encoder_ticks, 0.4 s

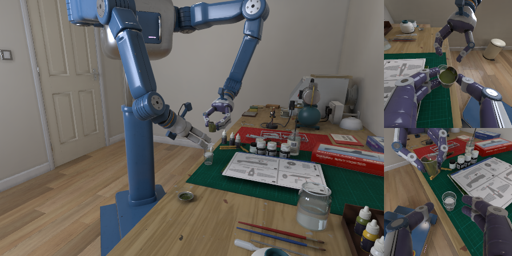R joints 88 -19 63 76 -55 -60, 493 120 841, -21 77 -59, 96 26 -1, 53, tips 0 -36 146, 12 34 147, -12 34 147. L joints 100 40 116 103 -52 -113, 429 207 876, 51 -66 -55, -79 -62 0, 27, tips 0 22 145, 12 -23 146, -12 -21 145. Torso joints 844. Camera 1170 -185 1086, -89 37 -26, 38 93 0
3050,1828,2766,2912,1426,1368,53,0,-36,146,12,34,147,-12,34,147,3190,2499,3364,3225,1452,761,27,0,22,145,12,-23,146,-12,-21,145,844

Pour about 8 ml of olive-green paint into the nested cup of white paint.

3034,1824,2748,2909,1431,1374,52,0,-35,146,12,33,147,-12,33,147,3190,2499,3364,3224,1452,761,12,0,12,142,12,-13,143,-12,-14,144,844
